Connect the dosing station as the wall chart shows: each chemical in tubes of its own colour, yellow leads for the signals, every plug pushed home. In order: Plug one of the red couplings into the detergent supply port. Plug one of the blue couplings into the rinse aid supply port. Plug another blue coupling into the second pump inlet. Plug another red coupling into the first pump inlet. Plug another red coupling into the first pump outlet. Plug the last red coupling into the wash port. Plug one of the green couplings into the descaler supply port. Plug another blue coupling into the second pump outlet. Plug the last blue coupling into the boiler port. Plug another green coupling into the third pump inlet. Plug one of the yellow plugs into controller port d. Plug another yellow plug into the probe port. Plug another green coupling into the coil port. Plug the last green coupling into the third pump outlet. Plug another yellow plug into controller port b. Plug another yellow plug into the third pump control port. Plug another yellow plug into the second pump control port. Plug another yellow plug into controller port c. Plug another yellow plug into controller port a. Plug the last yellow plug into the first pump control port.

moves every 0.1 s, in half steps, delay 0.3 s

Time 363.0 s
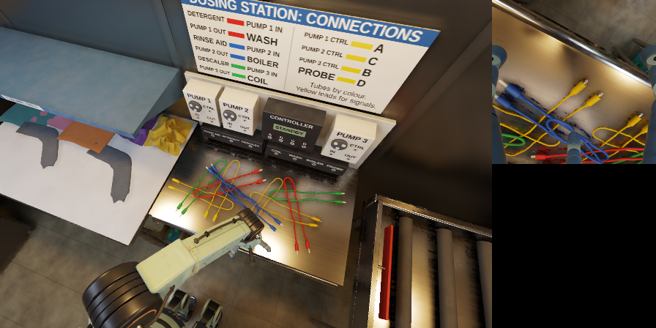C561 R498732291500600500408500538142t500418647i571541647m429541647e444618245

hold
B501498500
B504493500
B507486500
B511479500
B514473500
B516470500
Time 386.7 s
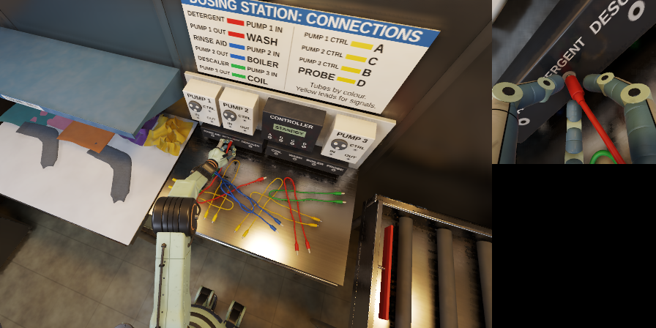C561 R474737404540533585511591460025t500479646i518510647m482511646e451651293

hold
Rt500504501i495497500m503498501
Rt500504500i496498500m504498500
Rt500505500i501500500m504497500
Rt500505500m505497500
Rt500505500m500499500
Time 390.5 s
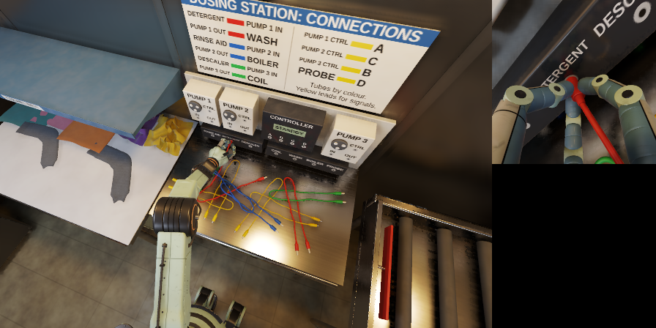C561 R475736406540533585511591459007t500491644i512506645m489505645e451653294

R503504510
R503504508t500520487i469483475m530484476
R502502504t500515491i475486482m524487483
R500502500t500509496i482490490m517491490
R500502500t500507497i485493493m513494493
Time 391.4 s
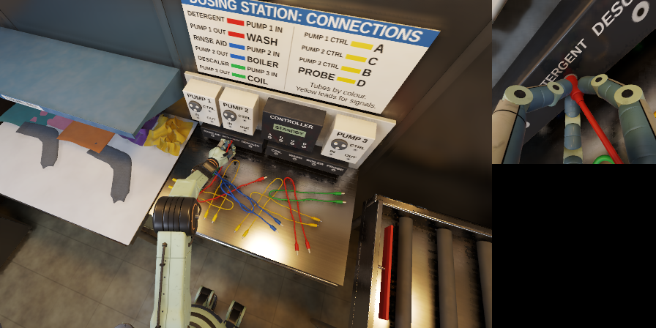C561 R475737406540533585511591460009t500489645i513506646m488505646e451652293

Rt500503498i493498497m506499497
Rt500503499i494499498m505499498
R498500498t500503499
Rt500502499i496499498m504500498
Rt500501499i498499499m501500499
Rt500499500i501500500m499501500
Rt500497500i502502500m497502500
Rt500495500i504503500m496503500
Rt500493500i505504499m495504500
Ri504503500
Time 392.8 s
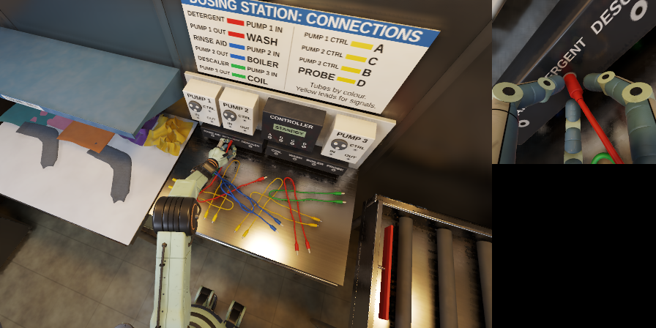C561 R475737405540533585511591460026t500479646i519510646m482509646e451652293

R494486496496496500500
R495486494492496499500t500499501
R495486494490494499500
R493486491486492499500
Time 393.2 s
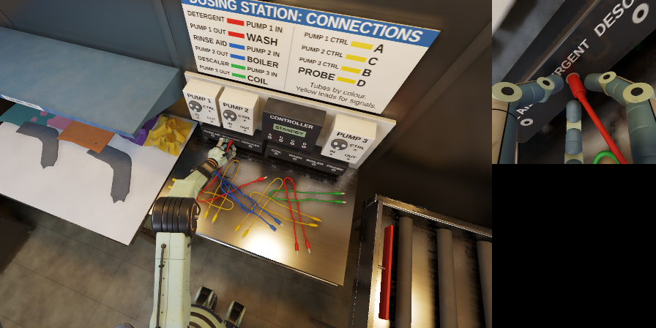C561 R474735405539533586512591459027t500479646i519511647m481511646e451651292

R493486489482490498500
R493486487482488500500
R491482485482484500500
R489482483478482500500
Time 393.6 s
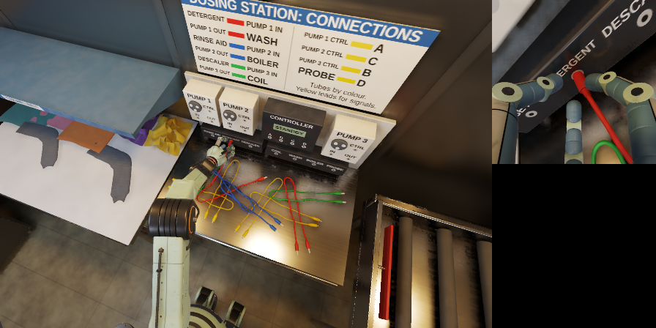C561 R472732403535541584515586452028t500478647i519511647m481511646e451646289

R488482481476480500500
R482482478478476502500
R478484474478474502500
R478488472480472502500
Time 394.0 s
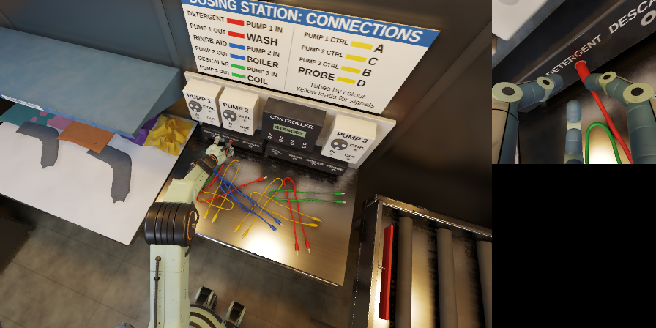C561 R470729400525553581522578442028t500478647i519511647m481511646e453639284

R478492472482472504500
R478496470481472506500
R478502470483470507500
R478504472485470507500
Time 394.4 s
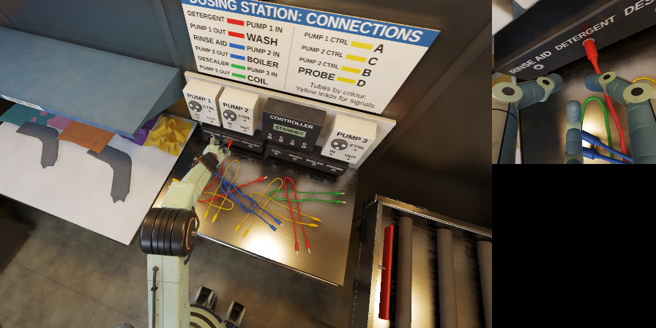C561 R465726394509566575533569436028t500478647i519511647m481511646e455632279

R476506476487470509500
R478510476487468509500
R480512476489468509500
R480514478491470511500
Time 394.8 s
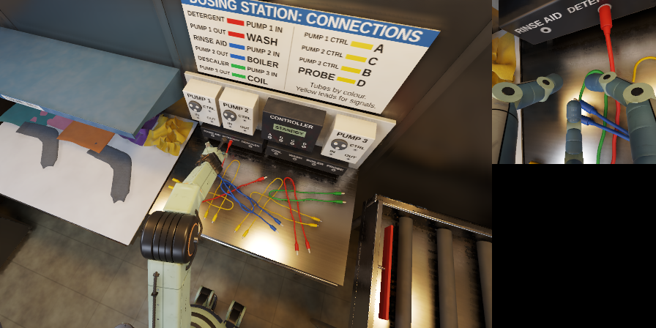C561 R459727387490574566545563436028t500478647i519511647m481511646e457629275

R482520478493470513500
R484526479495470514500
R485526483495470514500
R487526487497472514500
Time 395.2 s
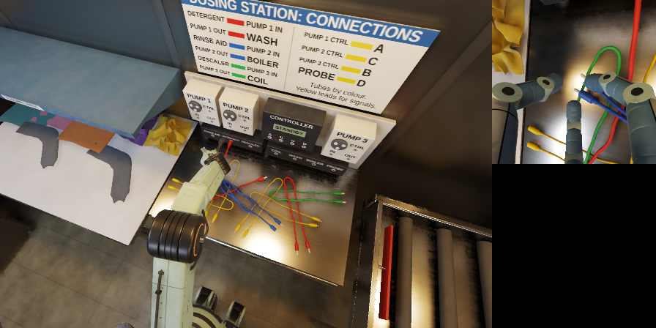C561 R453729382470577556554562443028t500478647i519511647m481511646e461631276

R493524491499478514500
R495524494499482512500
R495524494499490508500
R497522494498496504500
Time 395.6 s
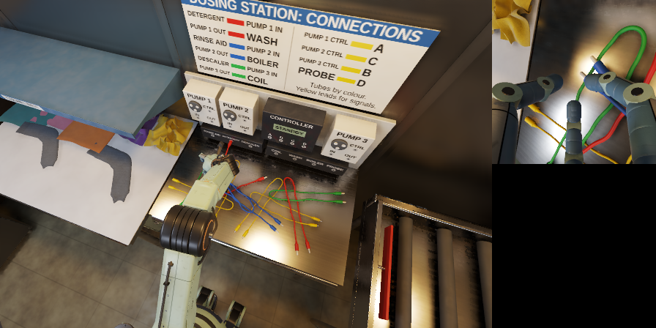C561 R450735378451575545559566454028t500478647i519511647m481511646e465636280

R498514496
R500504500498500500500
hold
hold
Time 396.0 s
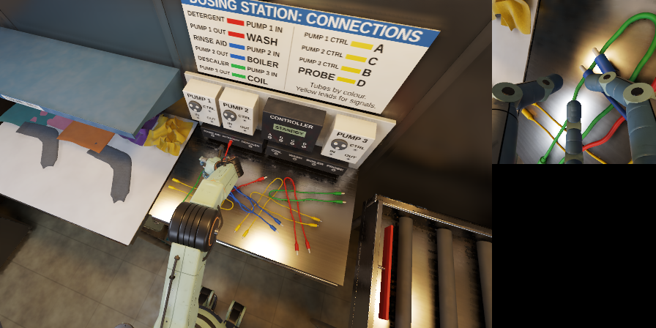C561 R449740376445573541559569457028t500478647i519511647m481511646e467641283

R498510502
R498520504502500502500
R500522502
R502518502
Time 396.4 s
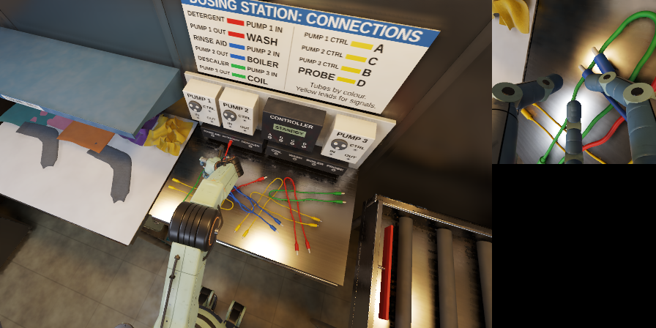C561 R449740376445573541559568456028t500478647i519511647m481511646e467641284

R504512504
R507506509
R509502511
R509500511
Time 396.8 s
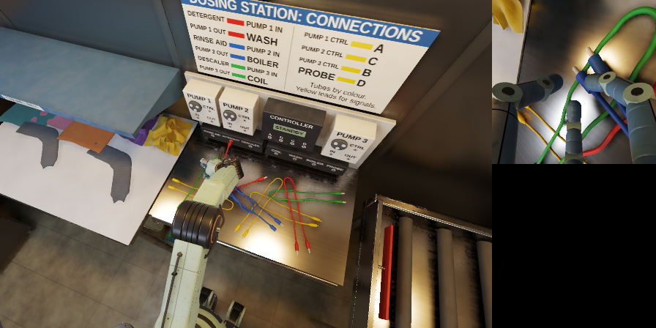C561 R449744377444572541558569457028t500478647i519511647m481511646e468644286

R505500508
R502504504
R500508500
R498514496
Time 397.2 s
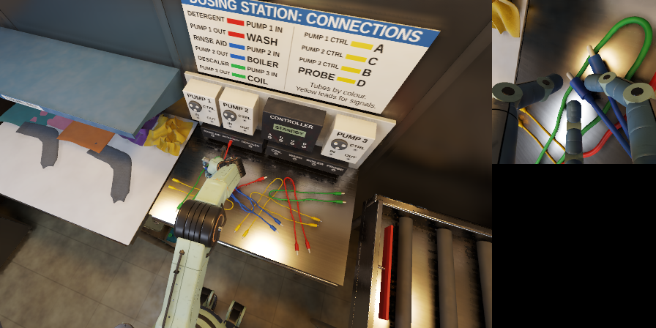C561 R450745379444572541558569457028t500478647i519511646m481511646e468646287

R496516496
R496514496
R496512496i502503502
R496512498i503505502
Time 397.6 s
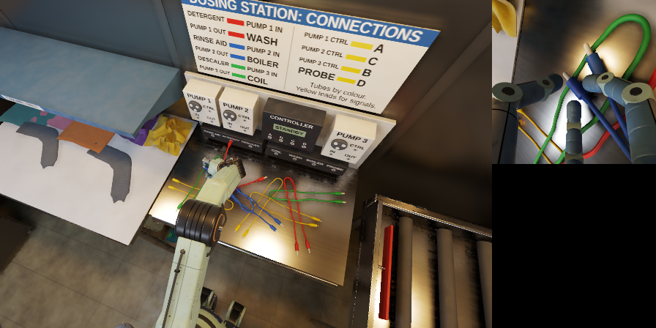C561 R450747379444572541558569457026t500478647i517509646m481511646e469647287

hold
Ri504508503
Ri504509503
Ri505510503
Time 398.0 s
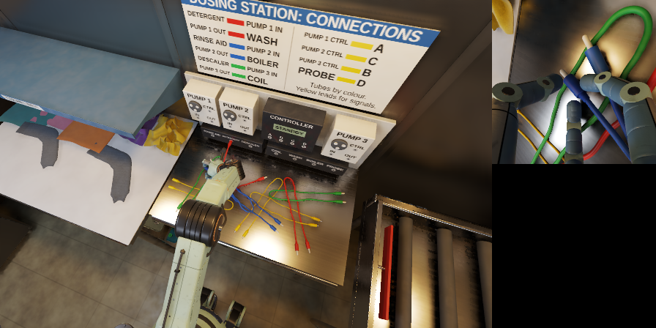C561 R450748378445572542558569457025t500478647i517506645m481511646e469647288

Ri505511503
Rt500505499i498505502m503498500
R500508502i497502501m504498500
R500510502t500505500i496501501
Rt500504500m504498500
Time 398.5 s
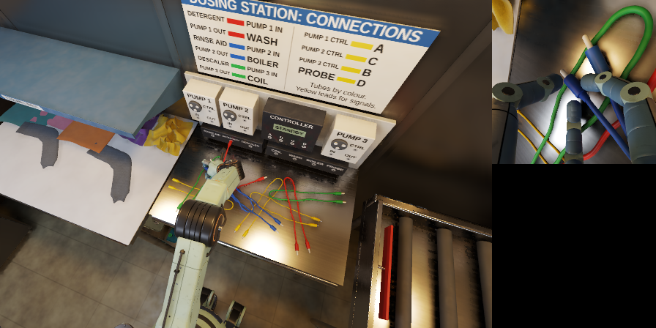C561 R450748378445572542558569457026t500478647i517507646m481511646e468647287

Rt500501500i499503501m501499500
R498506502t500506497i493500497m508495496
Rt500511495i485496493m516491492
Rt500514493i481493489m521489488
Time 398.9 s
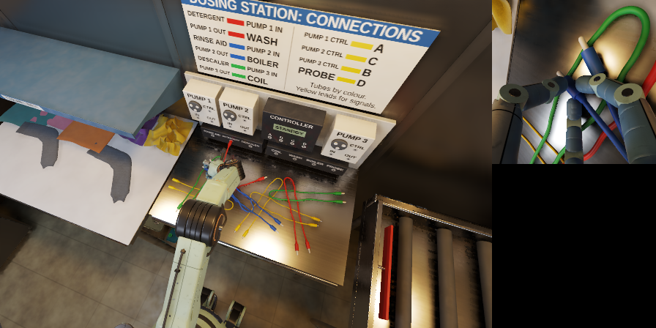C561 R450749378445572542558569457015t500484646i513503645m485509647e469647288

hold
Ri483496491m519490489
Rt500507497i484497493m517492491
Rt500505498i486498494m515493492
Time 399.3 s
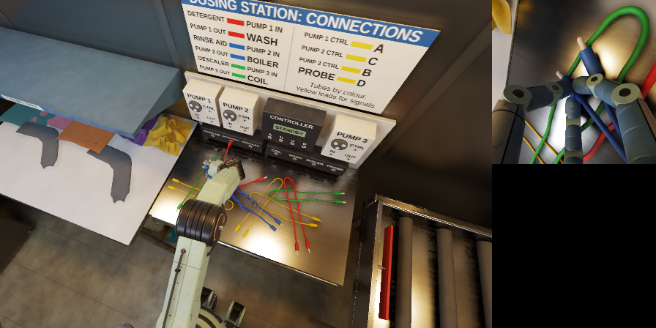C561 R450749378445572541558569457008t500490644i511500644m487507646e469648288

Rt500504499i487499494m513494493
Ri488499494
Rt500501500i491501497m510497496
Ri492502497m509497496
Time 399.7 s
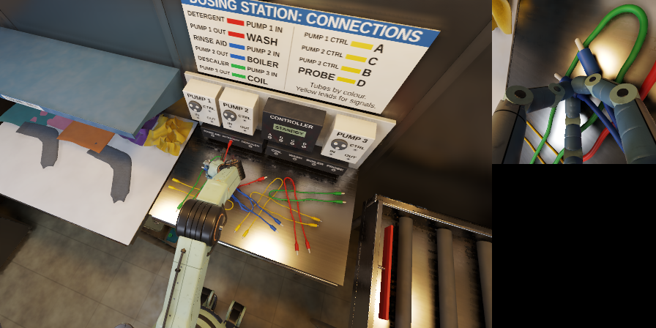C561 R450749378444572541558569457005t500492643i510499644m488505645e469648288

Rt500499501i494503499m506498498
Rt500498501i496504500m504500499
Rt500497501i497505500
Rt500498501i497505500m503500499
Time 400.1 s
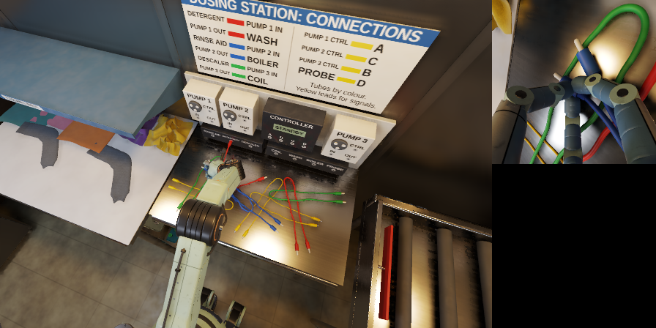C561 R450749378444572541558569457006t500492644i511500645m488505646e469648288

Rt500498501m503501499
Ri498505501
Rm503501500
hold
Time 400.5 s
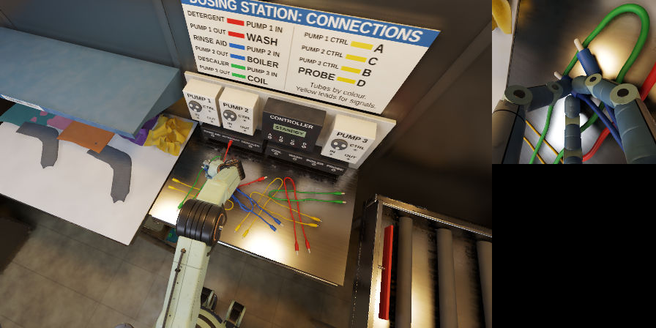C561 R450749378444572541558569457008t500489645i511500645m487505646e469648288

Rt500497501i503506501m501502500
Ri503507502m501502500
R498500502t500498501i504508502
R500492502
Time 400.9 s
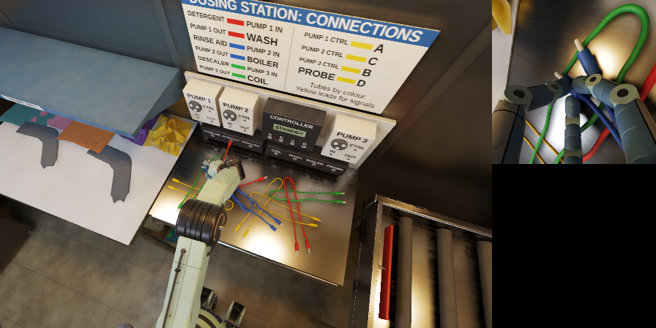C561 R450749378444572541558569457009t500488646i511500645m487506647e469648288

R500484502i503509502m502502500
R500478500i501508502
R498474500m501500500
R498472500i499499500
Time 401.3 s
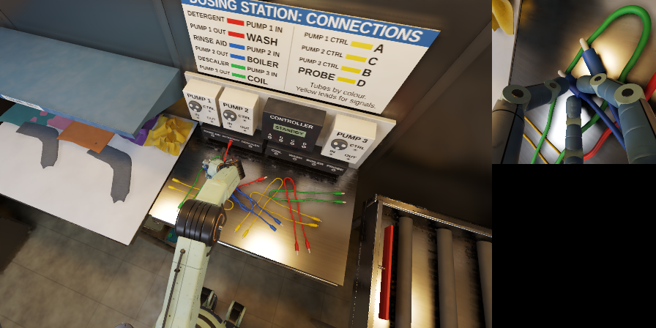C561 R450748378444572541558569457014t500485647i514506646m487507647e468647288

R498474500i498496499m499499500
R500478500
R500488500
hold
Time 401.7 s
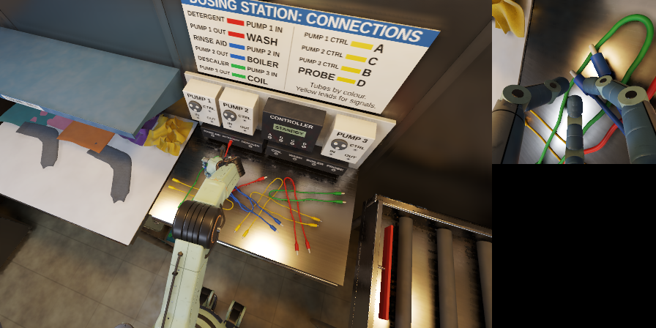C561 R450742378444572541558569457015t500485647i514511648m488508647e468644286

R500498500
hold
Rt500499500i501500500m499500500
R498506502504498496500t500493500i506503500m494503500
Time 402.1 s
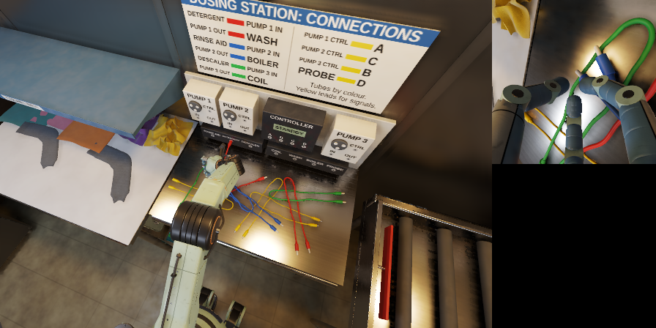C561 R449740378444572541558569457013t500485647i513508647m487508647e468643285

R492516503513496491500
R488522501515494489500i505503500m495503500
R492524497513494489500
R498522498509496493500
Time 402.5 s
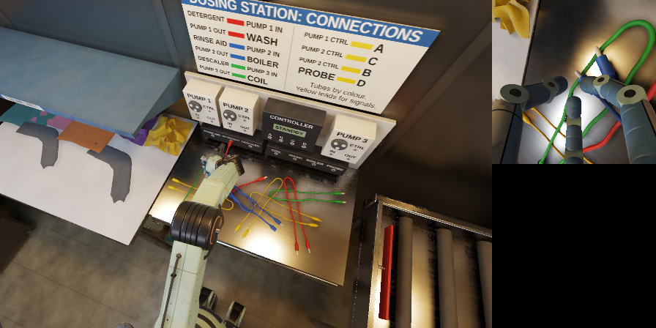C561 R449740379445572542560569460020t500482647i515509647m485509647e467643285

R500516498
R502510502
R505506506
R507502509
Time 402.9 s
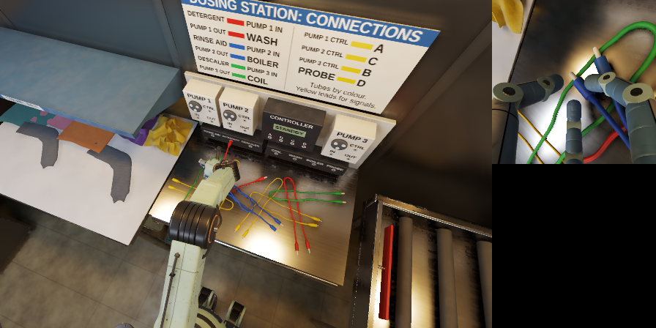C561 R448745379448572546565568467027t500478647i519511647m481511647e466643285

R505502508
R502506504
R498510498
R497512494
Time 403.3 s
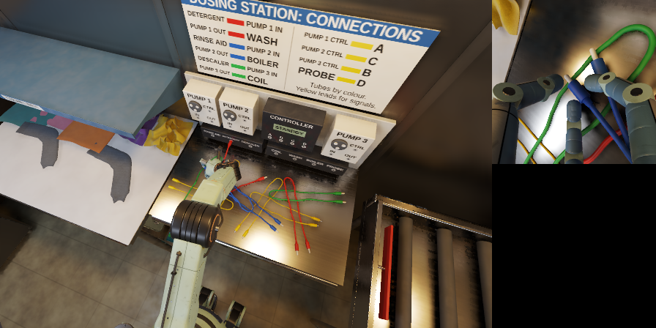C561 R449746380448572546565568467027t500478647i518511647m481511647e467645286

R497512494i502503501
R498510496500500500500i502505502
Ri503507502
hold
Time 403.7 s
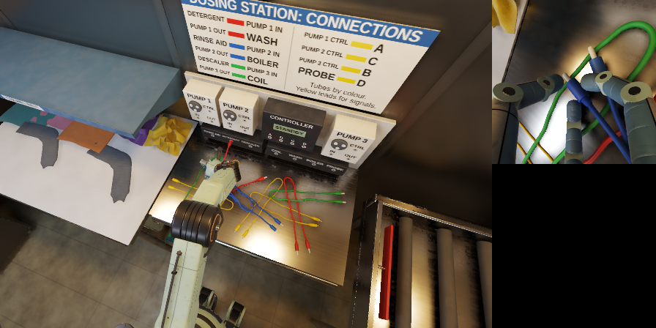C561 R449748379448572547566568468025t500478647i518506645m481511647e467645287

Ri503508502
Ri503509503
R498504500i503510503
R498500500i503511503
R498498498498498502500i503512502
R497500494496494504500i502512502
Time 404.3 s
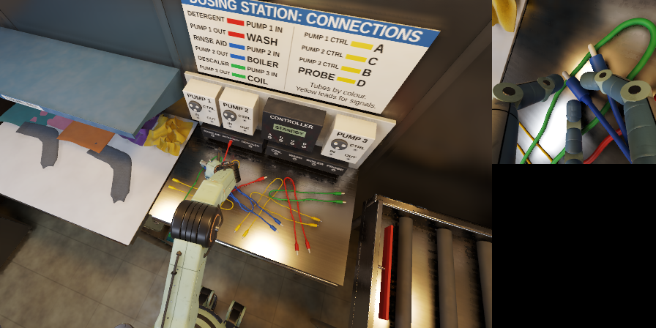C561 R449748379449572547566568468026t500478647i519505645m482510646e467645286

R495502490494490503500i501511501
R493504489492488505500
R495504492494490505500
R500506496496494504500i499503500
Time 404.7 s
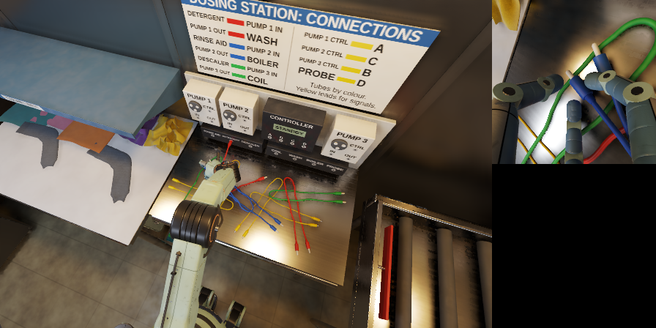C561 R448747378447572545566568469028t500478647i521511647m481511647e467645286

R502510498i498501500
R502510500498498500500i497500500
R500510502i497500500
hold
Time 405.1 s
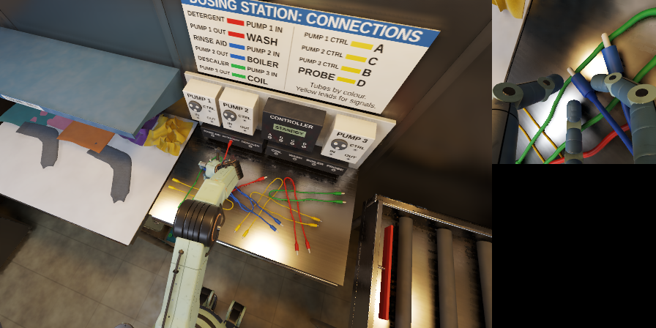C561 R447747376442572539566569471031t500478647i522517648m481511647e468647287

Ri498501500
hold
Ri498501500
hold
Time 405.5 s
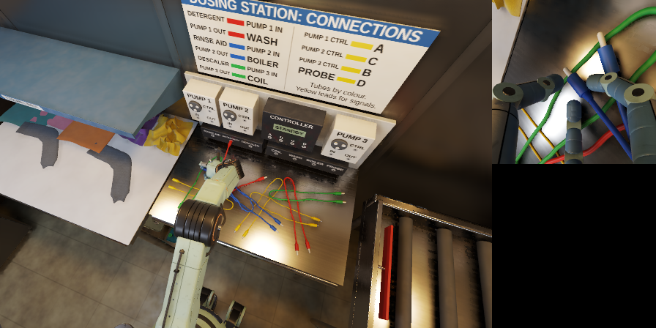C561 R448748376443572538567568471028t500478647i519513647m481511647e468647288

Ri500502500
hold
hold
Ri501503500
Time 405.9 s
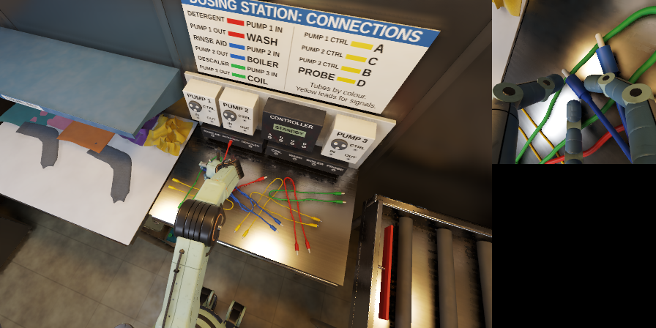C561 R448748376443573538567568471027t500478647i518511647m481511647e468647288

Rm499501500
hold
Ri502503501
hold
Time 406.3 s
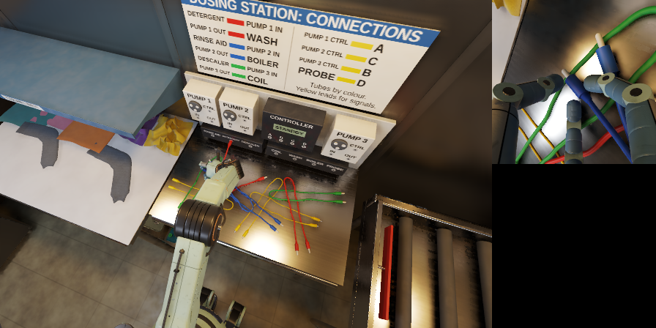C561 R448748376442573538567568471026t500478647i518511646m481511647e468647288

R498506502
R494506503
R494508505
R496508506m499501501
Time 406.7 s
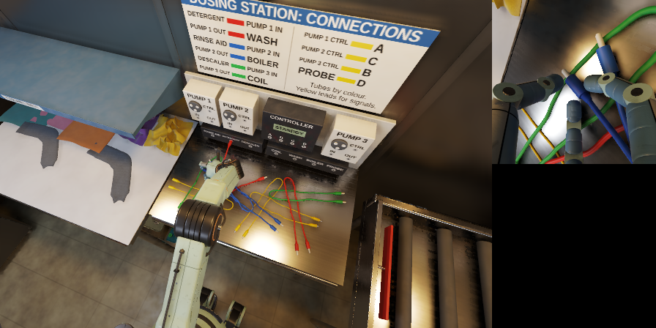C561 R447748376442572538567568471027t500478647i518511646m481511646e468647288

Ri503503502
Ri504504502
hold
hold
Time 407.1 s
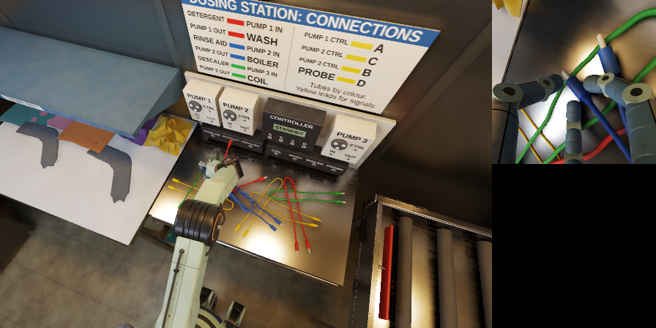C561 R447748377442573538567568471026t500478647i517510646m481511646e468648288

Rt500506500i498499501m504498500
Ri497498501
Rt500506500i496498500m505498500
Rt500506500i495498500m505498500
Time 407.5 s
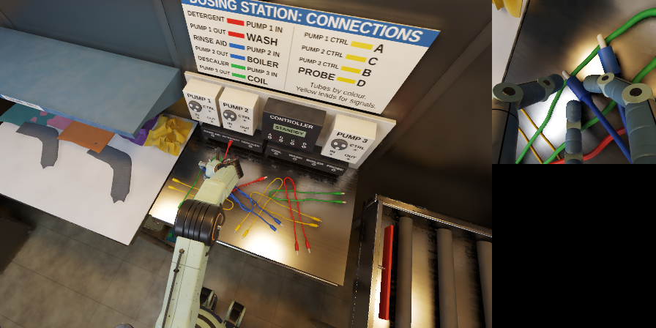C561 R447748377443573538567568471026t500478647i518510646m481510647e468648288

Rt500506500i495498500
Rt500504499i499500499m500501500
Rt500506497i492496496m507497497
Rt500511494i485492492m514493493
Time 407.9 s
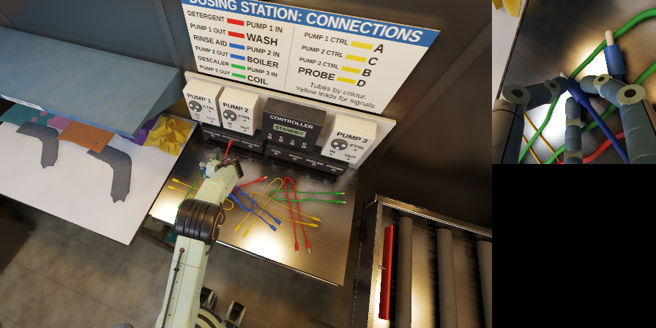C561 R447749377442572537567569471015t500485647i514508647m486507646e468648288

Rt500514493i481489489m519490490
hold
Rt500507497i486495493m514496493
Rt500507496i485494491m515495491
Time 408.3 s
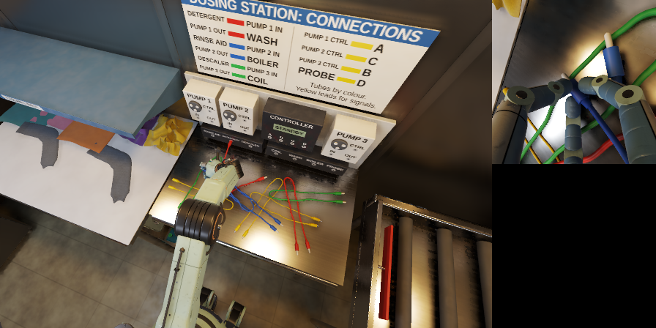C561 R447749377442572538567569471009t500490646i512506646m487506646e468648288

Rt500508496i484494491m516495491
hold
hold
R498502500t500506496i485494492m515495492
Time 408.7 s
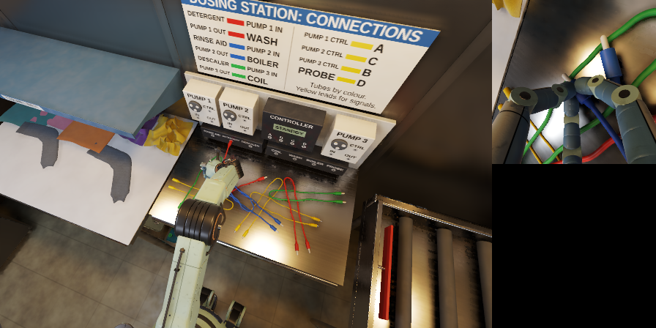C561 R447749377442572538566569471003t500494644i511503646m489503646e468648288

R498500500500500502500t500499499i493499496m508499496
R500498500501502506500t500489502i503505500m497505500
R502496496501502508500t500484503i508508501m492508501
R503498490499494506500i509508501m491509501
R499500488497486506500i508507501m493506501
R495502486496482506500i506505501m497502501
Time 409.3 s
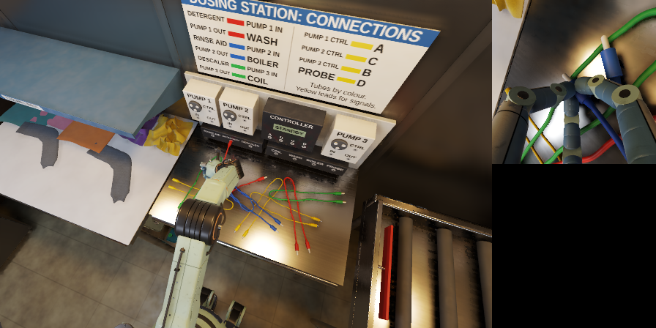C561 R447748377441571538565570471006t500491644i511504645m489503645e468648288

R495502484494478505500
R495502484496478506500
R495504486496482506500i500501500
R497506492498490504500i498501500
